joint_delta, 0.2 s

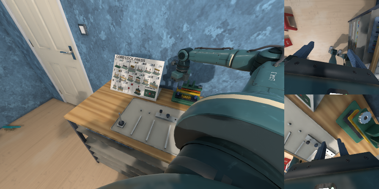R joints 20 100 -30 90 99 -80 4, 345 -583 985, 0 -1 -100, -15 -99 1, 36. L joints 97 75 -79 129 94 -99 64, 365 301 1076, 17 3 -99, 17 -99 0, 110. Torso joints 418. Base. Head -42 38. Camera 93 -57 1358, 58 -53 -62, -67 -74 0

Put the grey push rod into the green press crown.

R507538437588514569466500 L500501500500500500499500 B500500500 E500500
